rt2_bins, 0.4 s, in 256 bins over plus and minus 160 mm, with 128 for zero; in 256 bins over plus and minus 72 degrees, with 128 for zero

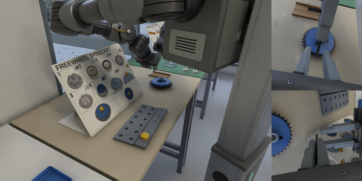R 413 -88 1039, -28 65 -71, -33 63 70, 5. L 401 -48 1027, 25 -66 -71, -94 -35 0, 24. Base. Camera -264 600 1358, 70 -56 -45, -63 -78 0

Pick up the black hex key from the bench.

0 126 120 121 115 98 204 254 114 175 134 128 128 128 198 128 128 128
